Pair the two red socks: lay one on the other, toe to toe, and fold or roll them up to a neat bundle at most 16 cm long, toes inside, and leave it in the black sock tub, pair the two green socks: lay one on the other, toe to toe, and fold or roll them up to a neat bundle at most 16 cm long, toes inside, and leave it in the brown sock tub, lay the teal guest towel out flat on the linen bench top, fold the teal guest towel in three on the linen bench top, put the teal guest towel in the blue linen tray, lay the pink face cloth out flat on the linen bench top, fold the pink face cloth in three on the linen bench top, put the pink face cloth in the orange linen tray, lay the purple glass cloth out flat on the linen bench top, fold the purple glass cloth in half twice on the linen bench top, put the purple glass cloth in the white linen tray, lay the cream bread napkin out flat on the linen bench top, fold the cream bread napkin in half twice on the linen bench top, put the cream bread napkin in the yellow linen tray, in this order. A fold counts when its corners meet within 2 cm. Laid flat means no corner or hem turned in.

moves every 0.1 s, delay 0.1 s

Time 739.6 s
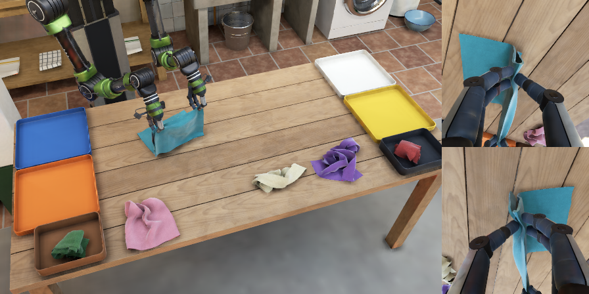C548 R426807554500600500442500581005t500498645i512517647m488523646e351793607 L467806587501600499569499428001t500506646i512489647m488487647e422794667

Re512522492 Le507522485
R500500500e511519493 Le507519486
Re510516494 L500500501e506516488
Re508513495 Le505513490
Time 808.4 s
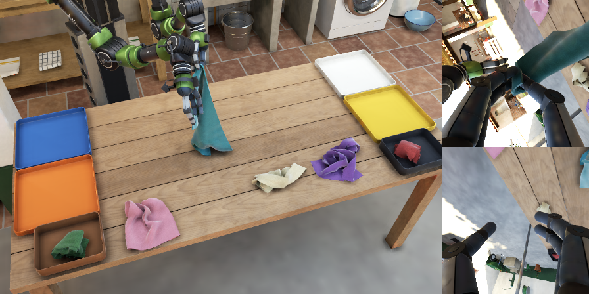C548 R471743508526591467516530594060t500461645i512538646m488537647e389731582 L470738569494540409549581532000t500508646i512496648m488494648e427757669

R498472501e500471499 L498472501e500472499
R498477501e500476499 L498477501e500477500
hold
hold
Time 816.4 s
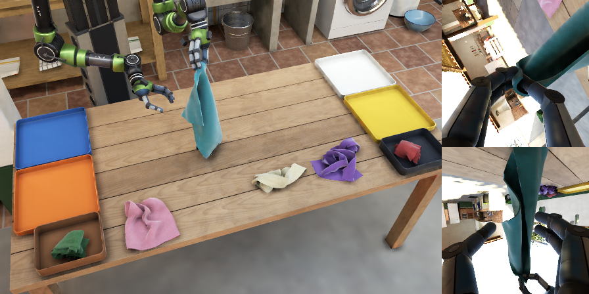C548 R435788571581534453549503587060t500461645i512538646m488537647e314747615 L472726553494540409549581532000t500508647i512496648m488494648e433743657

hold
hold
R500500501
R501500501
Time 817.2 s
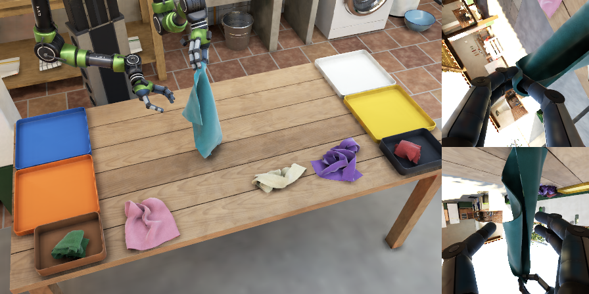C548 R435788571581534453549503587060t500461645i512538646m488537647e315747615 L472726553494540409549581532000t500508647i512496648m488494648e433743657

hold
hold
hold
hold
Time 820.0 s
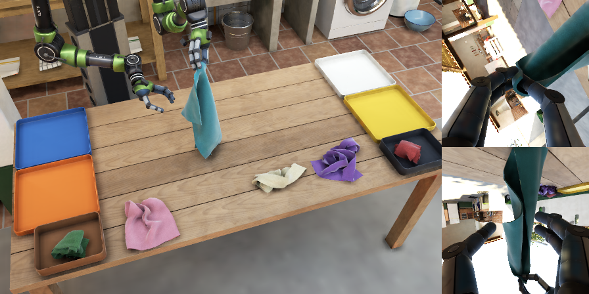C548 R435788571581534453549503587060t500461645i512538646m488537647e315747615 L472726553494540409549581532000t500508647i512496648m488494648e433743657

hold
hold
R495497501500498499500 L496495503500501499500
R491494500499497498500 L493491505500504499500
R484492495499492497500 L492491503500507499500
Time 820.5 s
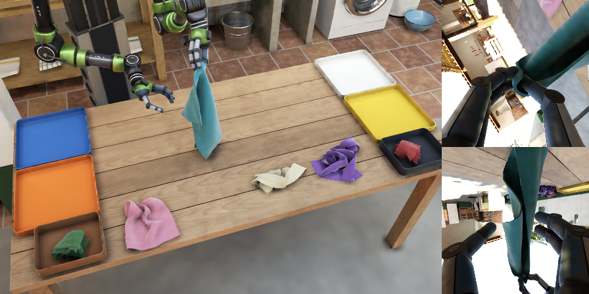C548 R435787571582534454548503588060t500461645i512538646m488537647e314747615 L472725554494540409550581532000t500508647i512496648m488494648e433743657

R478491489499488497500 L492493500501510499500
R474490485499486497500 L492496497501512500500
R474489483499486497500 L492497495501514500500
R475489482498487496500 L492498495501515500500
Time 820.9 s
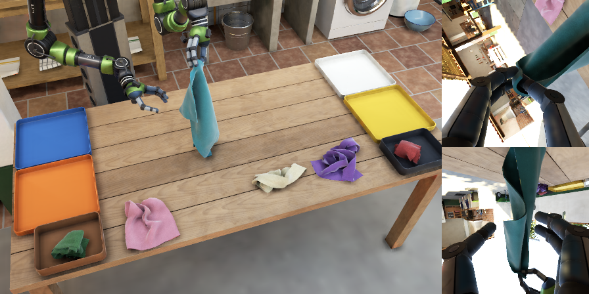C548 R428785567588531464537503593060t500461645i512538646m488537647e305745618 L469723553484541410554580527000t500508647i512496648m488494648e434743655

R478489481498488496500 L492498496502515499500
R480489481498489497500 L492498497502515499500
R481489481498489497500 L492498497501515499500
R483488481498489497500 L491498497501515500500
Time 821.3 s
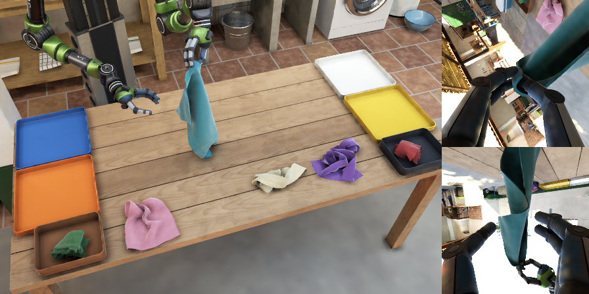C548 R422781561593527476524503597060t500461645i512538646m488537647e300742629 L466723552470543415558579519000t500508647i512496648m488494648e437741652

R484490481498488498500 L491498497501515500500
R486491481498488499500 L490498498501515500500
R488490480497487499500 L490498498501515500500
R490489479497485499500 L489499498500516500500
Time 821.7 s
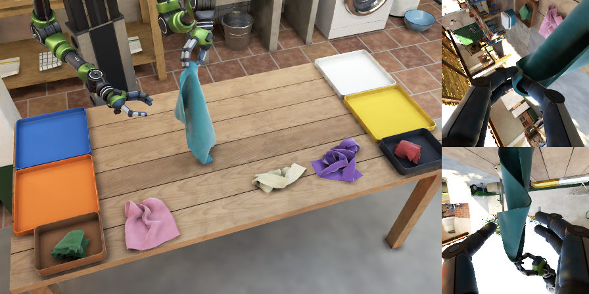C548 R417778555596525488511505599060t500461645i512538646m488537647e306742638 L463723550456544422560579510000t500508647i512496648m488494648e440739649

R492488479496483499500 L489499499500516500500
R493489477495482500500 L489498499500516500500
R494490476495480501500 L489498500500516500500
R495490475495479502500 L489498501500516500500
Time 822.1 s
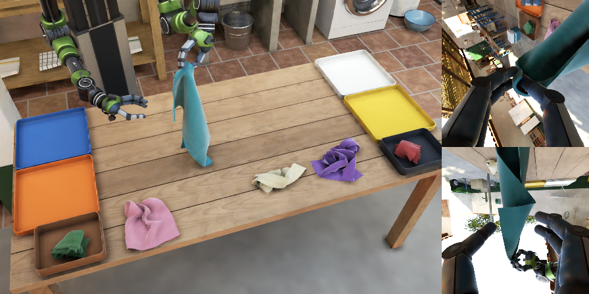C548 R415775548597524505493509599060t500461645i512538647m488537647e317744638 L460723550443544431561579500000t500508647i512496648m488494648e442737646

R497491475496478503500 L489498501500515501500
R498491476496478503500 L489499502499514501500
R499491477497478504500 L490499502499513501500
R500492478497478504500 L490499502499512501500
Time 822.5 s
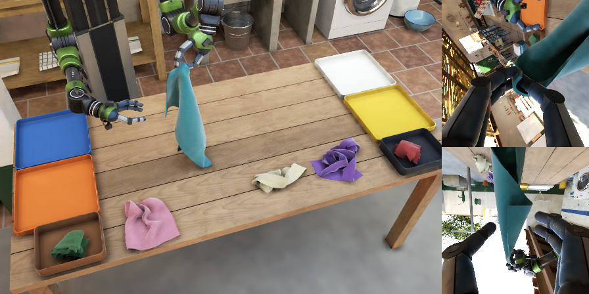C548 R415772540593527526469514594060t500461645i512538647m488537647e327748625 L456723550432543441560580489000t500508647i512496648m488494648e444735643

R501492478498477505500 L491499502499512501500
R502492479500477505500 L491499502499511501500
R503492480501477506500 L491499502499511500500
R504493481502478506500 L492499502499510500500
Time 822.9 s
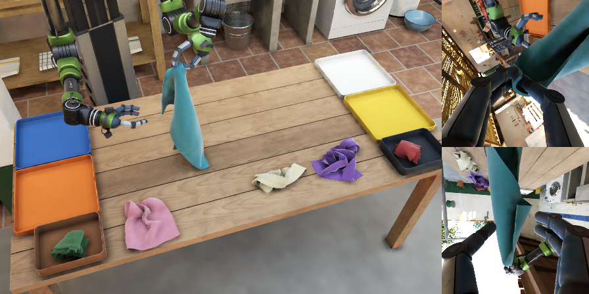C548 R415770534582532548446513583060t500461645i512538647m488537647e334748607 L453723550424542450557580481000t500508647i512496648m488494648e446734641

R504493482503479506500 L492499503499509501500
R504494485504482505500 L494499503499508501500
R503495490504486505500 L495499503
R502497495 L497499502500504500500
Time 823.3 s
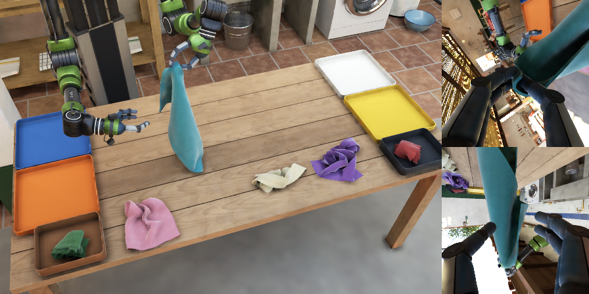C548 R416768528567534566429506570060t500461645i512538647m488537647e339744588 L451722551419541457554580475000t500508647i512496648m488494648e446733640

R501498499501496502500 L498499502
R500498501 L499499502500501500500
L499499502
hold
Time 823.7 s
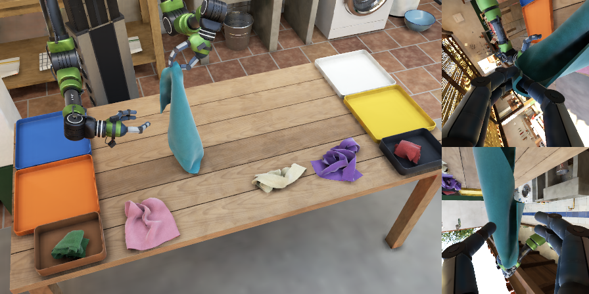C548 R417768527563534570425503566060t500461645i512538647m488537647e341742582 L450722551418541459553580473000t500508647i512496648m488494648e446733639

hold
hold
hold
hold
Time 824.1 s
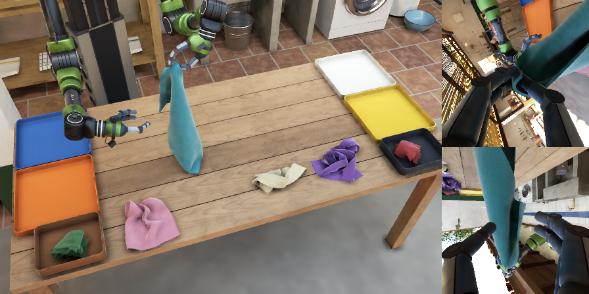C548 R417768527563534570425503566060t500461645i512538647m488537647e341742582 L450723551418541459553580473000t500508647i512496648m488494648e446733639

hold
hold
hold
hold
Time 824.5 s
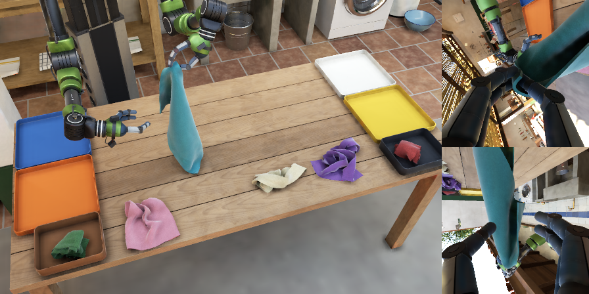C548 R417768527563534570425503566060t500461645i512538647m488537647e341742582 L450722551418541459553580473000t500508647i512496648m488494648e446733639

hold
hold
hold
hold
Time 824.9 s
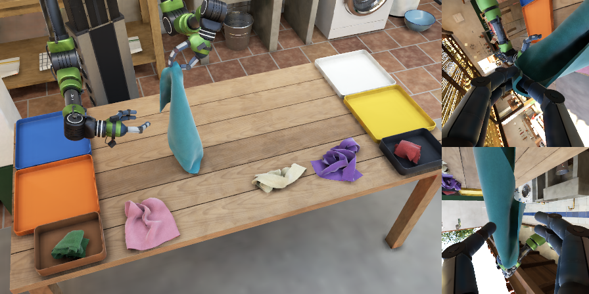C548 R417768527563534570425503566060t500461645i512538647m488537647e341742582 L450723551418541459553580473000t500508647i512496648m488494648e446733639

hold
hold
hold
hold
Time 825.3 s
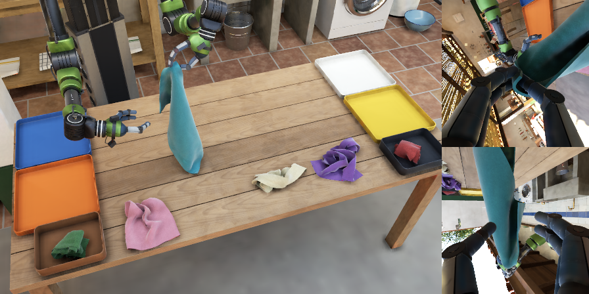C548 R417768527563534570425503566060t500461645i512538647m488537647e341742582 L450722551418541459553580473000t500508647i512496648m488494648e446733639

hold
hold
hold
hold
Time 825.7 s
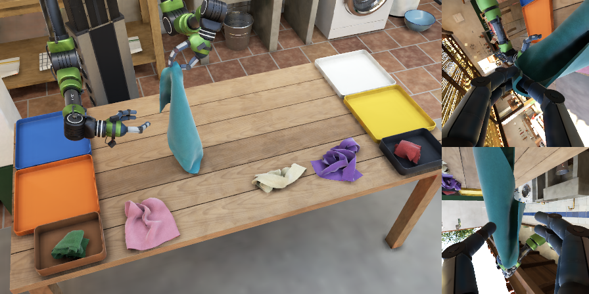C548 R417768527563534570425503566060t500461645i512538647m488537647e341742582 L450722551418541459553580473000t500508647i512496648m488494648e446733639

hold
hold
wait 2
R504501507501500499500t500505500i500495500m500495500
R509503513501499499500
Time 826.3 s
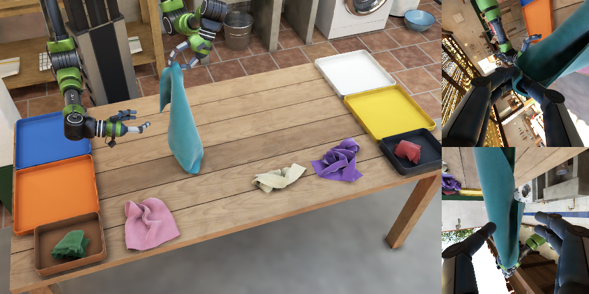C548 R417768527563534570425503566060t500461645i512538647m488537647e341742582 L450722551418541459553580473000t500508647i512496648m488494648e446733639

R515506522502499498500t500505500i500495500m500495500
R520508528503499498500t500501500i500499500m500499500
R522509532503499497500t500504500i500497500m500497500
R524509533503499497500t500503500
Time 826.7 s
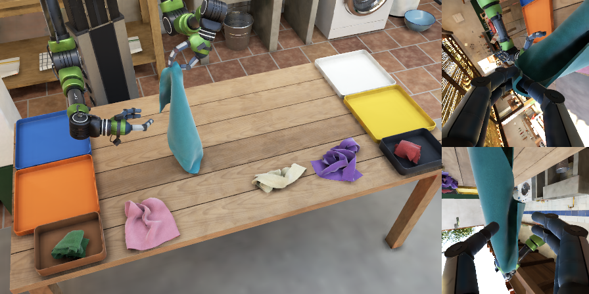C548 R421769532563532571424503565050t500466645i512533647m488533647e342743585 L450723551418541459553580473000t500508647i512496648m488494648e446733639

R524510534503499497500
R524510533503499497500t500501500i500499500m500499500
R522509532503499497500
R520508529503499497500
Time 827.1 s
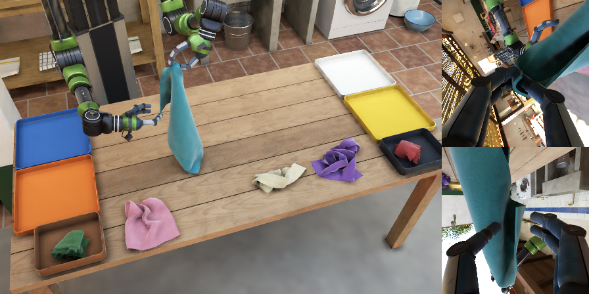C548 R428773543563527573424503564045t500468645i512531647m488531647e342745591 L450722551418541459553580473000t500508647i512496648m488494648e446733639

R516506524503499498500
R513505518502499498500
R508503512
hold
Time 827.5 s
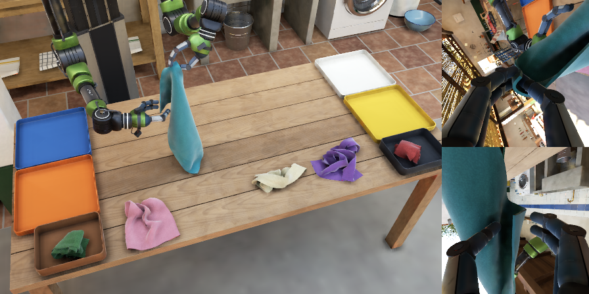C548 R434775551562523575423503563045t500469645i512531647m488531647e343745594 L450722551418541459553580473000t500508647i512496648m488494648e446733639

hold
hold
hold
hold
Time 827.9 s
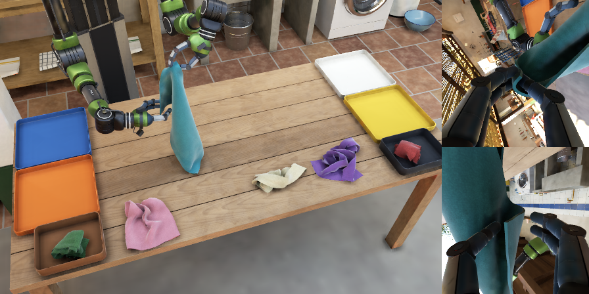C548 R435775552562523575423504563045t500469645i512531647m488531647e343745594 L450722551418541459553580473000t500508647i512496648m488494648e446733639

hold
hold
hold
hold
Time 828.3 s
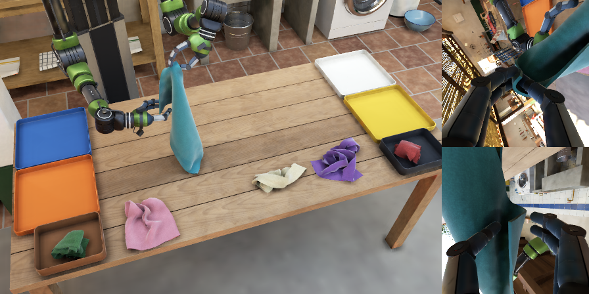C548 R435775552562523575423504563045t500469645i512531647m488531647e343745594 L450722551418541459553580473000t500508647i512496648m488494648e446733639

hold
hold
hold
hold
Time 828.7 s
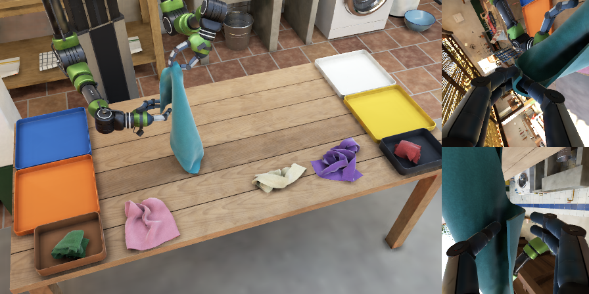C548 R435775552562523575423504563045t500469645i512531647m488531647e343745594 L450722551418541459553580473000t500508647i512496648m488494648e446733639

hold
hold
hold
hold
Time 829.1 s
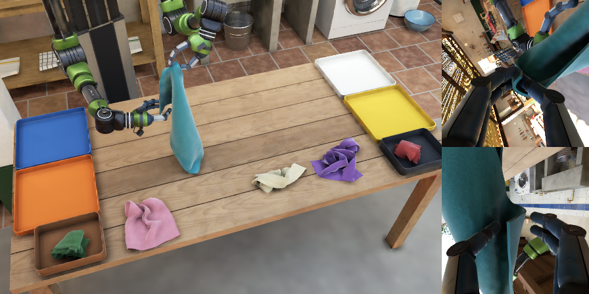C548 R435775552562523575423504563045t500469645i512531647m488531647e343745594 L450722551418541459553580473000t500508647i512496648m488494648e446733639

hold
hold
R495499497t500505500i500495500m500495500
R492499492
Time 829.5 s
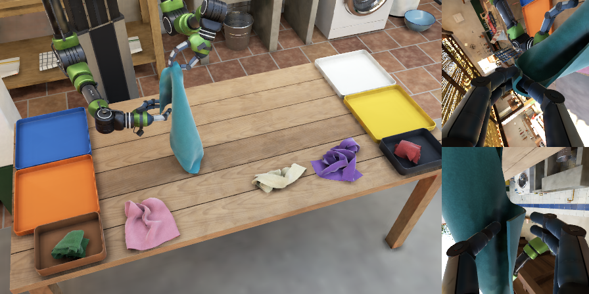C548 R435775552562523575423504563045t500469645i512531647m488531647e343745594 L450722551418541459553580473000t500508647i512496648m488494648e446733639

R492500492t500505500i500495500m500495500
Rt500505500i500495500m500495500
Rt500505500i500495500m500495500
R499499501t500505500i500495500m500495500
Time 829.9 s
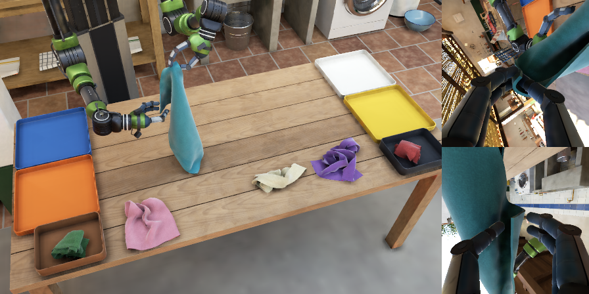C548 R433776550562523575423504563032t500475645i512525647m488524647e343745593 L450723551418541459553580473000t500508647i512496648m488494648e446733639

Rt500505500i500495500m500495500
Rt500505500i500495500m500495500
Rt500505500i500495500m500495500
Rt500505500i500495500m500495500
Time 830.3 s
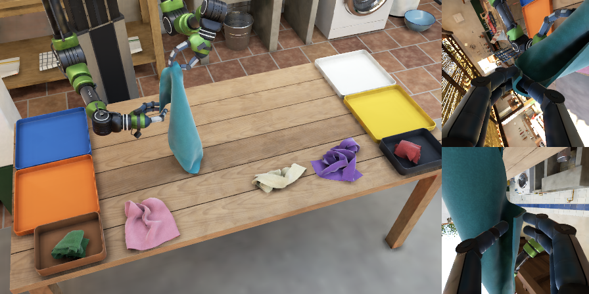C548 R433775550562523575423504563020t500481645i512519647m488519647e343745593 L450722551418541459553580473000t500508647i512496648m488494648e446733639

Rt500505500i500495500m500495500
Rt500505500i500495500m500495500
Rt500505500i500495500m500495500
Rt500505500i500495500m500495500
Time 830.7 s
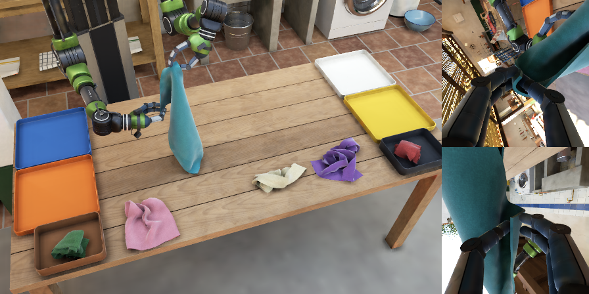C548 R433775550562523575423504563009t500487645i512513647m488513647e343745593 L450722551418541459553580473000t500508647i512496648m488494648e446733639

Rt500505500i500495500m500494500
Rt500505500i500495500m500494500
Rt500505500i500495500m500494500
Rt500506500i500494500m500494500
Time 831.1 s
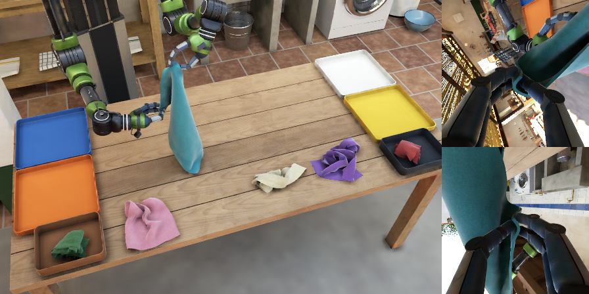C548 R433775550562523575423504563000t500492646i512508647m488508648e343745593 L450722551418541459553580473000t500508647i512496648m488494648e446733639

Rt500507499i500493499m500493499
Rt500502499i500492499
Rt500508497i500494498m500492497
Rt500512495i500491496m500490496
Rt500514494i500491495m500490495
R498498502499501499500 L499497503
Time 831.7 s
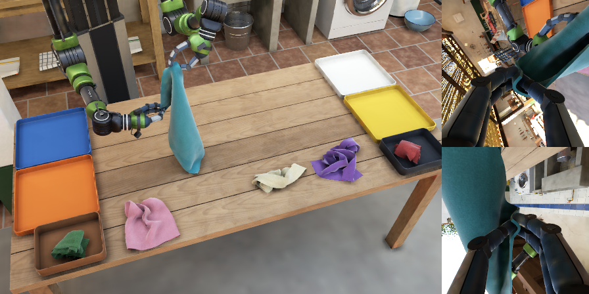C548 R433775550562523575423504563000t500493647i512506648m488506649e343745593 L450722551418541459553580473000t500508647i512496648m488494648e446733639

R496496504497502498500 L497494506500499500500
R495494502494505496500 L498493507500497501500
R495492498490508494500 L501495505500495502500
R496491493487510492500 L505497503501493503500
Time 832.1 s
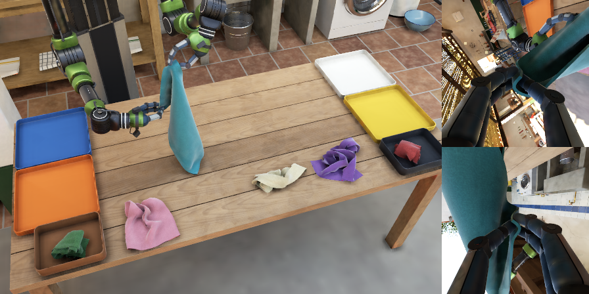C548 R432774550565524572425508565000t500493647i512506648m488506648e342746595 L450721552419541458554581475000t500508647i512496648m488494648e446733640

R496490491486511491500 L508499501501492504500
R497489489485512491500 L510499500502492504500
R497489489485513492500 L510500500502491504500
R497488489485514492500 L510499500502491505500
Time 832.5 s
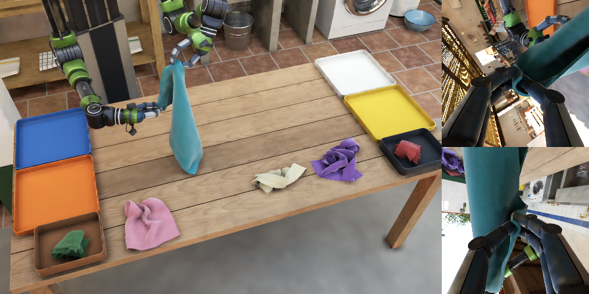C548 R432771546576528559435526571000t500493647i512506648m488506648e338747601 L453721552421538452552583480000t500508647i512496648m488494648e446734641

R497487489485514492500 L510499500502490505500
R497487489485515493500 L510499500502490505500
R497486489485515493500 L511499500502489505500
R497486489485515494500 L511500499502489505500
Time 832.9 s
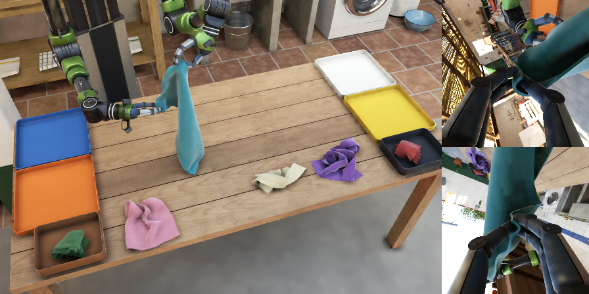C548 R431768542586529542449543575000t500493647i512506648m488506648e335748607 L456721551425535444549586488000t500508647i512496648m488494648e447734643

R498486488485515495500 L512500499503489506500
R499484488485516496500 L512500499503489506500
R500484487486516496500m500490496 L513500499503488506500
R500482487486517497500 L513500499503487507500
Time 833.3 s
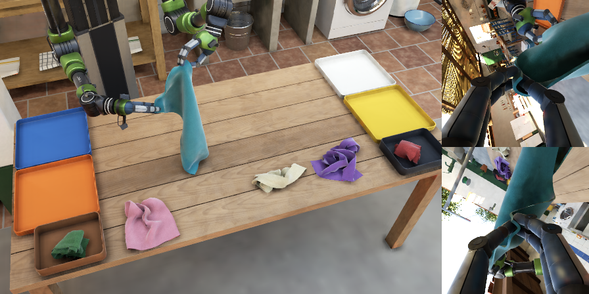C548 R431763537593530521465558574000t500493647i512506648m488506648e332748613 L460721551430532436544590496000t500508647i512496648m488494648e447735644

R501482487486517498500 L514500499503486507500
R502480486486518499500 L515500499503486507500
R503479486487518500500 L516500499503486508500
R505477486487518501500 L517500499503485508500
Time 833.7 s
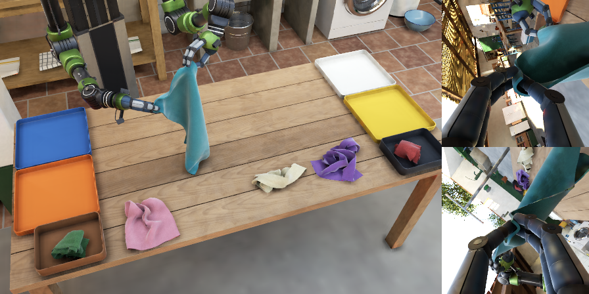C548 R432757532596529499480570569000t500493647i512506648m488505648e329748618 L465721550438529427537593506000t500508647i512496648m488494648e448735646

R507476485488518502500 L519500499503484509500
R509474484489518504500 L520500498503483510500
R510473483490518505500 L521500498503482510500
R511471483491518507500 L521500497503482511500
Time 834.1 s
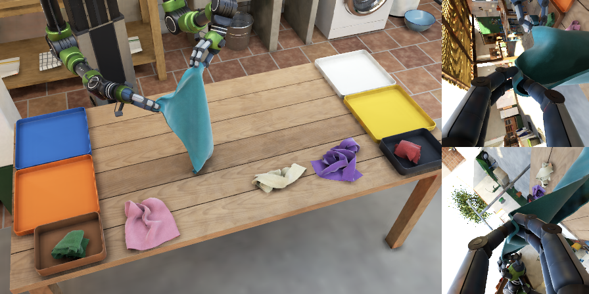C548 R434750526592530476491578562000t500493647i512506648m488505648e328748619 L472721549449526418525596514000t500508647i512496648m488494648e448736647

R512471484493516509500 L521500498504482511500
R513469484494516510500 L521500498504482511500
R514467483496514511500 L521500498504482511500
R515466483497513512500 L522500498503481511500
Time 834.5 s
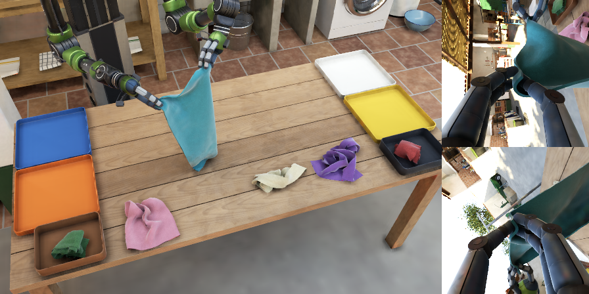C548 R438741520583536457494582557000t500493647i512506648m488505648e330748615 L479721547463524410510597522000t500508647i512496648m488494648e449736648

R517466484498511514500 L522501498503482511500
R519466484499509516500 L522501498503482511500
R520466485499506517500 L522501498503482511500
R519469488500504517500 L520500498503484510500
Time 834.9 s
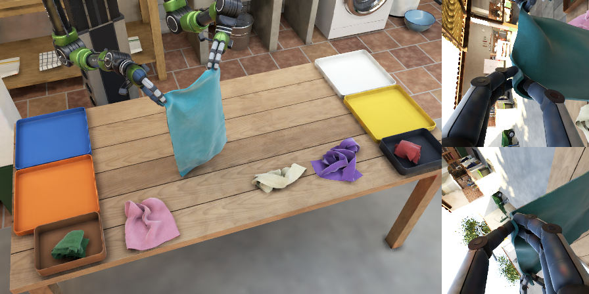C548 R444730514571546447488582556000t500493647i512506648m488505648e339748608 L487722546479524405493596526000t500508647i512496648m488494648e449736649

R516474491500501514500 L516500499503487509500
R511481495500500510500 L510500499502491506500
R505489498500500506500 L505499500
hold
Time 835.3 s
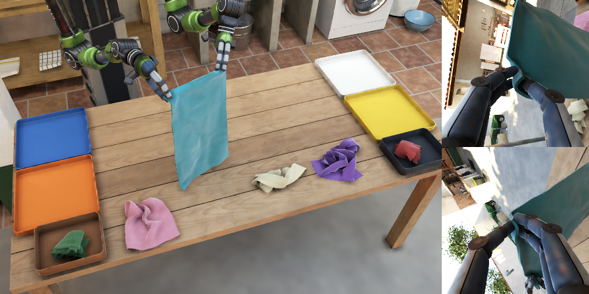C548 R449723511562556445477580556000t500493647i512506648m488505648e349745600 L493722546490525404480594526000t500508647i512496648m488494648e450736649

hold
R499498501
hold
hold
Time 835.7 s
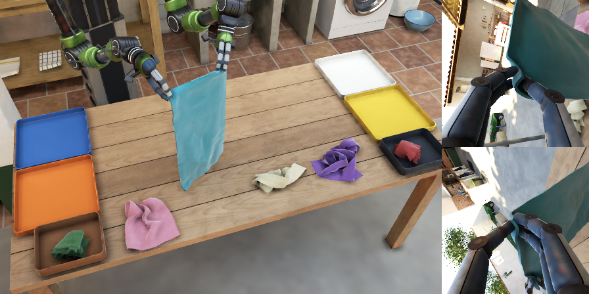C548 R449722511561557445476579556000t500493647i512506648m488505648e351745599 L493722546491525404480594526000t500508647i512496648m488494648e450736649

hold
hold
hold
hold
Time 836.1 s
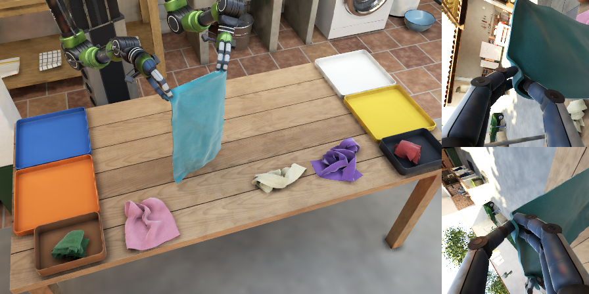C548 R450722511561557445476579556000t500493647i512506648m488505648e351745599 L493722546491525404479594526000t500508647i512496648m488494648e450736649

hold
hold
hold
hold
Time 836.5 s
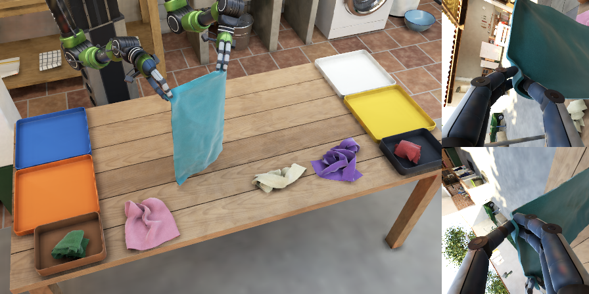C548 R449722511561557445476579556000t500493647i512506648m488505648e351745599 L493722546491525404480594526000t500508647i512496648m488494648e450736649

hold
hold
hold
hold
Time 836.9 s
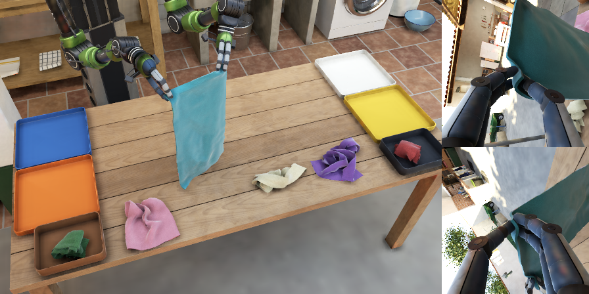C548 R449722511561557445476579556000t500493647i512506648m488505648e351745599 L493722546491525404480594526000t500508647i512496648m488494648e450736649

hold
hold
hold
hold
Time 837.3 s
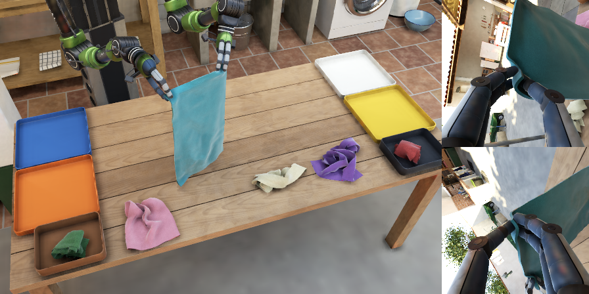C548 R449722511561557445476579556000t500493647i512506648m488505648e351745599 L493722546491525404480594526000t500508647i512496648m488494648e450736649

hold
hold
hold
hold
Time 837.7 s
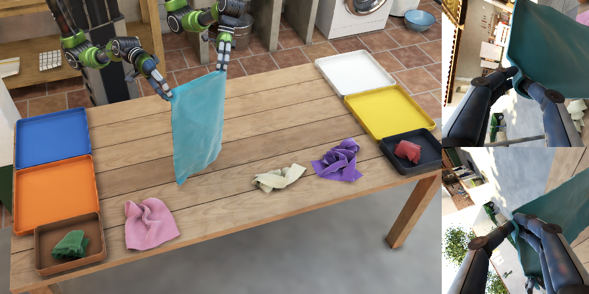C548 R449722511561557445476579556000t500493647i512506648m488505648e351745599 L493722546491525404480594526000t500508647i512496648m488494648e450736649

hold
hold
hold
hold
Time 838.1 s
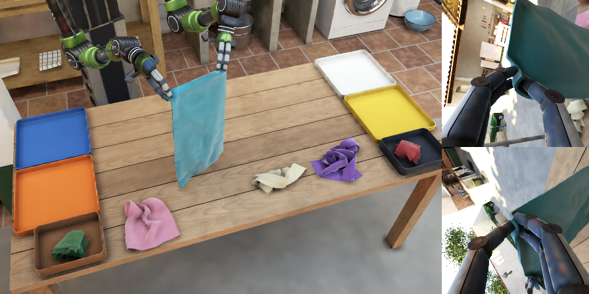C548 R449722511561557445476579556000t500493647i512506648m488505648e351745599 L493722546491525404480594526000t500508647i512496648m488494648e450736649

hold
hold
hold
hold
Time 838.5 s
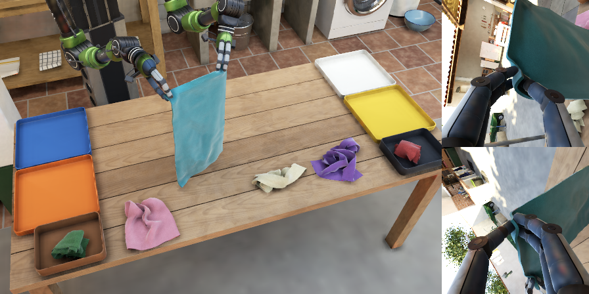C548 R449722511561557445476579556000t500493647i512506648m488505648e351745599 L493722546491525404480594526000t500508647i512496648m488494648e450736649

hold
hold
hold
hold
